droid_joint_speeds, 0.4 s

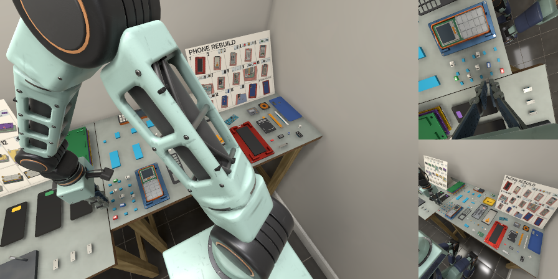R joints -25 31 23 116 -21 36 -24, 342 303 53, 0 0 -100, -100 8 0, 8. Torso joints 330. Base. Camera -13 101 660, 55 -28 -78, -45 -89 0

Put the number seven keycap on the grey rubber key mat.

[0.22, -0.21, 0.04, 0.29, 0.04, -0.09, -0.20, 0.95, 0.000, 0.000, 0.000, 0.000]
